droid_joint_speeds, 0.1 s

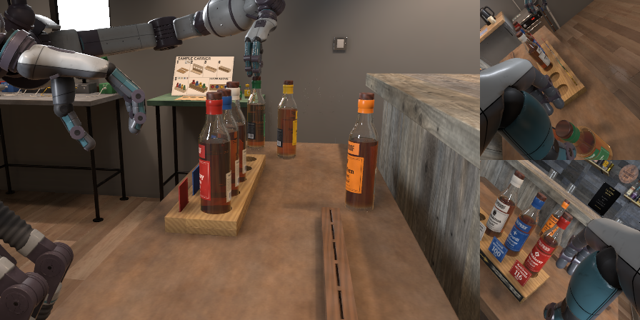R joints 110 114 -75 128 96 -33 0, 539 -520 198, 33 8 -94, 91 24 34, 60, tips 21 18 153, 30 98 155, 6 98 155. L joints 131 42 -85 71 128 -92 -71, 802 212 259, 0 0 -100, 26 97 0, 59, tips 22 -19 153, 30 -98 154, 6 -98 155. Torso joints 357. Camera 765 -1247 335, -1 97 -25, 100 1 0

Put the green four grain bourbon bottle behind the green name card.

[0.00, 0.01, 0.00, 0.00, 0.01, 0.00, -0.01, 0.50, 0.000, 0.000, 0.000, 0.000, 0.000, 0.000, 0.000, 0.000, 0.000, -0.11, 0.03, 0.02, 0.06, -0.06, 0.07, -0.03, 0.55, 0.000, 0.000, 0.000, 0.000, 0.000, 0.000, 0.000, 0.000, 0.000, 0.000]
